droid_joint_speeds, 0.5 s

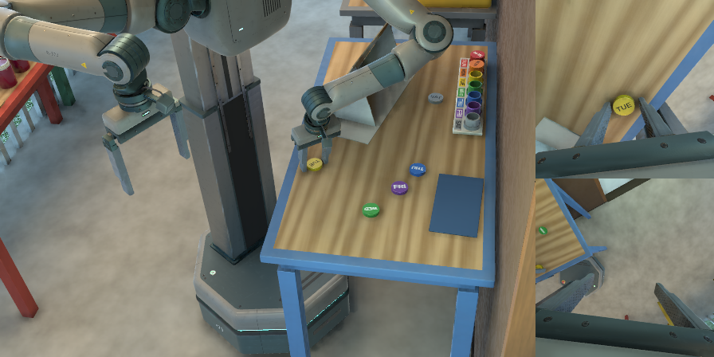R joints 6 110 0 116 111 -87 24, 410 -533 458, 0 0 -100, 0 -100 0, 128. L joints 61 13 -115 117 -117 78 -87, 263 19 17, -22 8 -97, -33 -94 0, 58. Torso joints 880. Base. Camera 1394 -998 1356, -59 44 -67, 67 73 -11

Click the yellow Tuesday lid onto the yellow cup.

[0.00, 0.00, 0.00, 0.00, 0.00, 0.00, 0.00, 0.00, 0.00, 0.00, 0.00, 0.00, 0.01, 0.00, 0.00, 0.72, 0.000, 0.000, 0.000, 0.000]
